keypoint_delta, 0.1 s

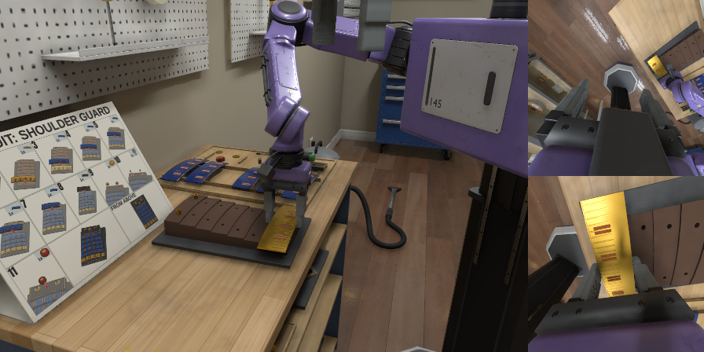R 46 406 805, 0 100 0, -95 0 30, 56. L 95 28 522, 0 100 0, -36 0 93, 94. Base. Camera 462, 0 36 93, 100 -1 0

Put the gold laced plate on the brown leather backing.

R500501500488500503511500496 L500500500 B500500500
